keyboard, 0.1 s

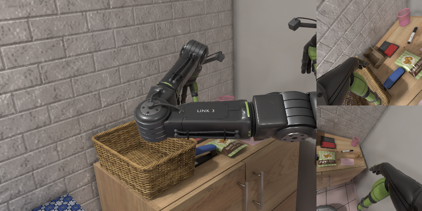R 462 265 943, 0 100 0, 11 0 99, 96, tips 15 -12 123, 21 106 124, 4 106 125, -13 107 122, -28 104 102. L 73 364 1019, 1 99 -10, 42 -10 -90, 96, tips 15 12 123, 21 -106 124, 4 -106 125, -13 -107 122, -28 -104 102. Camera 591, -3 32 95, 100 10 0

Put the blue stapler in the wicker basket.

R> d1 L> d6 f21 w3 i1 q3 j1
